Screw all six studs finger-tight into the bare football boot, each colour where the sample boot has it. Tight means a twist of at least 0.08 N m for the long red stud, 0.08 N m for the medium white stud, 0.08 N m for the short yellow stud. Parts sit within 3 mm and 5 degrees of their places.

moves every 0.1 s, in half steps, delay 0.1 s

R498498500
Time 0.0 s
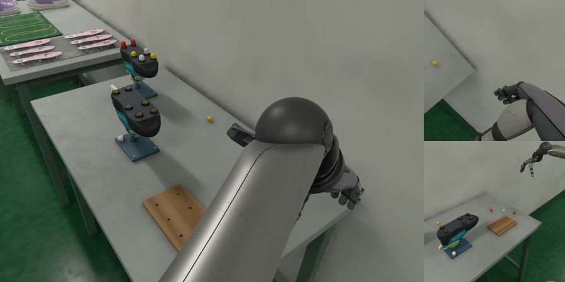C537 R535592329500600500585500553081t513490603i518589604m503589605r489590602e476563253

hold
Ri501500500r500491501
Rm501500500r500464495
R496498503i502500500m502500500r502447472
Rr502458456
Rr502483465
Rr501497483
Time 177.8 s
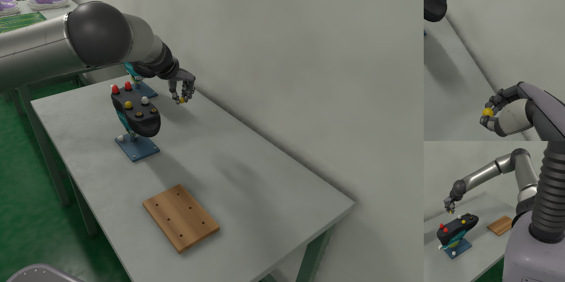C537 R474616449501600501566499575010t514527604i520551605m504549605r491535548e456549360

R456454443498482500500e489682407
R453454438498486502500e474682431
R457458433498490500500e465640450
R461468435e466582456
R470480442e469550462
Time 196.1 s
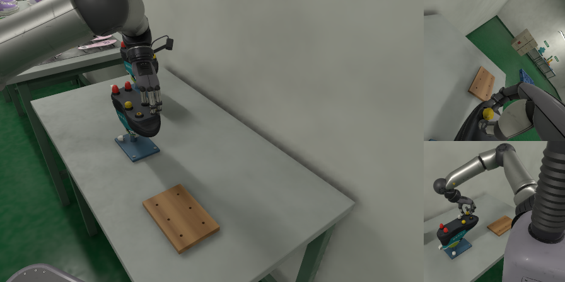C537 R461612430499600500561500421025t512521604i520558606m505559605r491534555e453538383

R498498500500356500500
R496498501500356500500e517546385
R496498501500368498500
R496498501502396498500
R498498500502422498500
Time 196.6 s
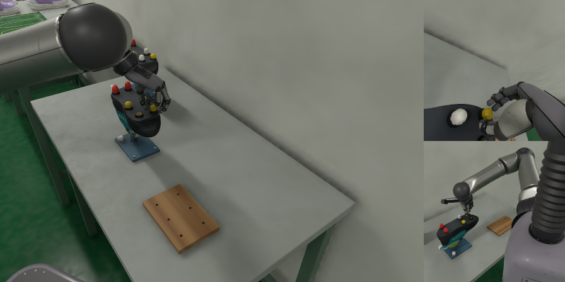C537 R462612429500600500600500506025t512521604i520558606m505559605r491534555e455548359

R497500505500436500500
R495500505500440500500e485676437
R495502505500430500500e469660448
R500502498498408498500e453620436
R501500496500398498500t500504500i500494500m500495500
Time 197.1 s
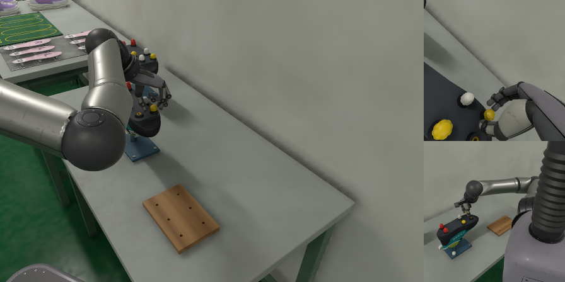C537 R461612430499600500584501554025t512521604i520558606m505559605r491534555e451580344

R503498495501420496500
R502498500502452498500t500504501i500494500m500495500
R500498502t500504501i500494500m500494500
Rt500504500i500494500m500495500
Rt500501499i500493499m500494499
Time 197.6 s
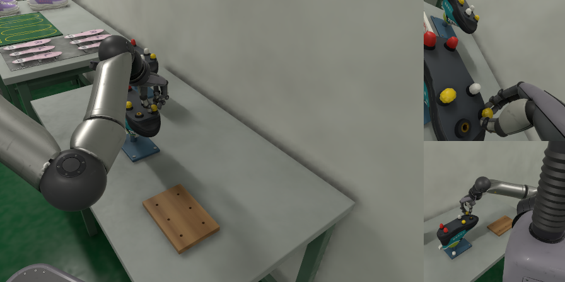C537 R462612430501600500558499581013t512525605i520550606m505551606r491534555e446587338

Rt500505499i500497499m500498499
Rt501512497i499494498m500496498r500500499
R496500501500514500500t502518495i498492497m500494497r500500498
R496500501498556500500t502520493i498490496m500492496r500500497
R496500503498596500500
R498500502498620500500r500500498
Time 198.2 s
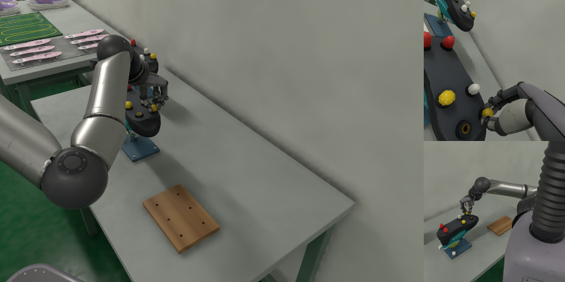C537 R462612430500600499573500568009t511528605i521548606m506551606r491534553e450581342

R500498500500624498500t505518494m499490496r500500498e550322598
R500498500500628498500
R498498500500634498500t506518494r500500498
R498498500500640498500
R498498500500644498500t506518493r500501498
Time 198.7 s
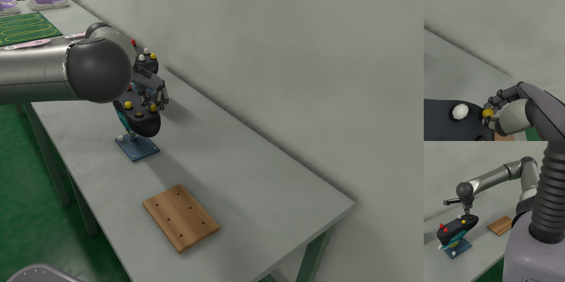C537 R461612430499600499594500466009t511527605i521547605m505550606r491534549e456546368

R498498500500644498500e478448606
R498498500500644500500e477464586
R498498500500644500500
R498498500500644500500t507518493m499491495r500501499
R498498500500642500500
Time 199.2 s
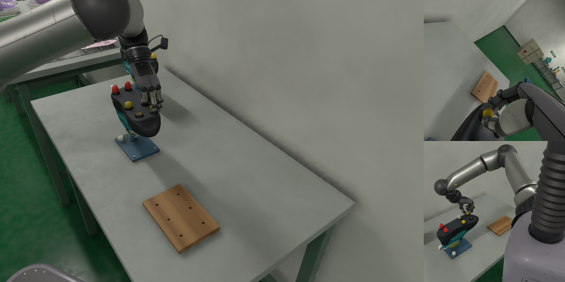C537 R461612430499600500510500401009t511528604i521547605m505550606r491535548e453540386

R498498500500642500500
R498498500500642500500
R498498500502642498500
R498498498500644498500t505517494i497489496r500501499e519528429
R498498498500644500500
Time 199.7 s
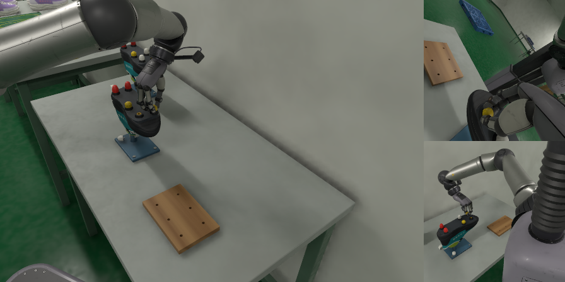C537 R461612431500600500422500437009t513528604i521549606m504550605r491536547e456545380

R498498498500644500500
R498498498502642500500
R498498498502642500500
R496500499502640500500t504516495i497490496m500492497
R496500501502614502500t502507498i498496498m500496498e476640400
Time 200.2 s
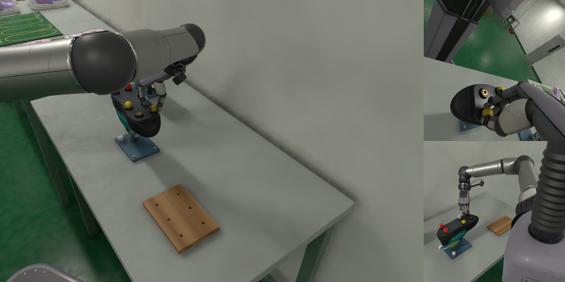C537 R462612431501600500414500551009t512528604i521548606m505551605r491536546e456561353

R496500503502572502500t501499500i500501500m500499499
R496500501500500500500t501498500i500502500m500502500
R496500501500430498500t501497500i500503500m500503500
R498500500500382498500t501496500i500504500m500504500
R500498502500362498500t501494500i500509500m500507500r500499503
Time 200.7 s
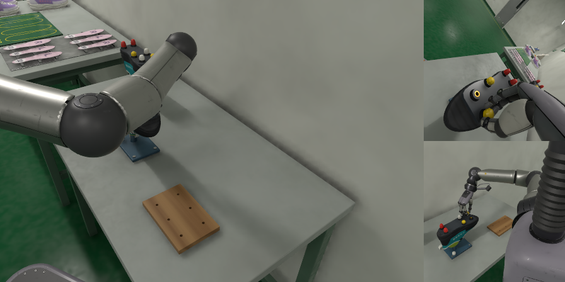C537 R461612431500600500416500554015t512525604i521551606m504553605r491536546e456559354

R499496504500358500500t500496500i499507500m500506500r500499504
R497496505500356502500t500498500m501503500r500499504
R496498503500356502500m501500500r500499505
R496500501500356502500r500499504
R496498501500356500500r500499504
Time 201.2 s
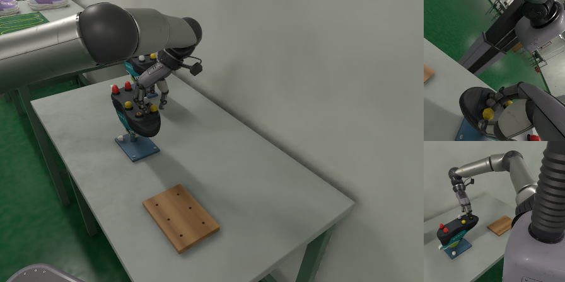C537 R461612431499600500420500440026t512520604i520559606m505558605r492534553e455545381

R496498501500356500500
R496496501500358500500
R498498500500358500500e485464506
R498498500500358500500
R498498500500358500500
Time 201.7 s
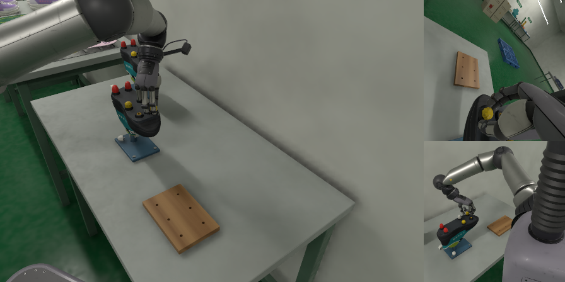C537 R460612430499600500519500402026t512520605i520559606m505558605r492534555e452538386

R498498498500358500500
R498498498500358500500
R498498500500356500500e517524399
R498498500500358500500
R496498501500382498500e516576383
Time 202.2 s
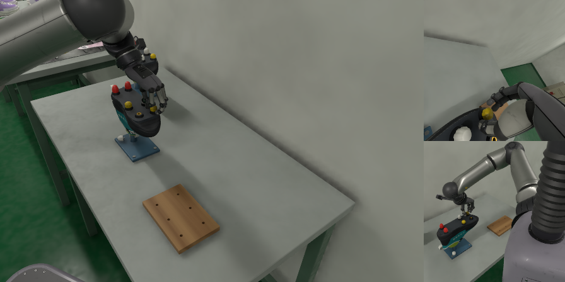C537 R461612429499600499593500463026t512520605i520559606m505558605r492534555e454540368

R496498501502416498500
R496500503500442498500
R498500502500454500500
R497500505500456500500
R496500503500456500500e484668458
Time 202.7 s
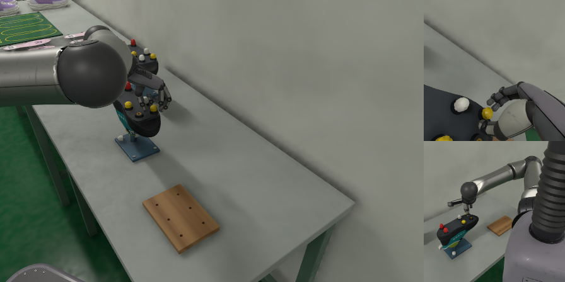C537 R461612430500600500597500525026t512520605i520559606m505558605r492534555e455563350

R496502501500450500500e473638463
R498502498498428500500e461598451
R500500498500404498500t500503500i500496500m500498500e451578440
R502498498502412498500t500505500i500494500m500495500
R504496497501440496500t500505500i500494500
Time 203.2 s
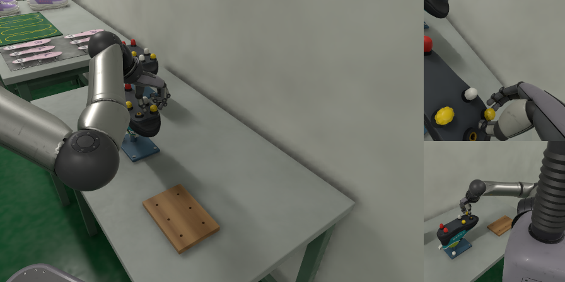C537 R461612430500600500568500573021t513523605i520555606m505556605r492534555e447586340

R500498500500470498500t500504500i500493500m500495500
Rt500504500i500493500m500495500
R498500502500498500500t500504500m500495500
Rt500502500i499497499m500499500
Rt501509497i498495497m500497498r500500499
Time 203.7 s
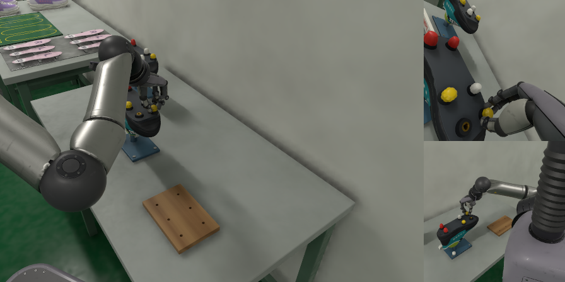C537 R462612430501600500558499581012t513526605i521549606m506551606r492534555e446588338

R498500500500504500500t502515495i498492497m499494497r500500497
R498500500498538500500t502517493i498490496m499493496
R496500501498582502500t502517494m500492497r500500498
R496500503500614500500i498489496m500492497r500500498
R498498500500624498500r500500498
